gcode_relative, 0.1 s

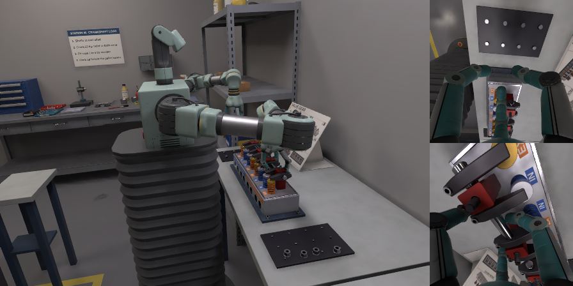R 423 -111 141, 11 -1 -99, -49 87 -7, 65, tips 0 -52 146, 12 9 146, -47 30 146. L 378 358 221, 0 0 -100, 82 57 0, 38, tips 0 27 147, 24 -14 147, -23 -13 147. Base. Camera 34 -1056 625, 15 93 -34, 98 -18 -6

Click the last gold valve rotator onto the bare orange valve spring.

T1 G91 G1 X0.0 Y0.0 Z0.0 A0.0 B0.0 C0.0 S101.4
T1 M100 (thumb) 0.0 -3.9 1.0
T1 M100 (index) 11.6 6.6 0.5
T1 M100 (middle) -3.6 1.3 1.0
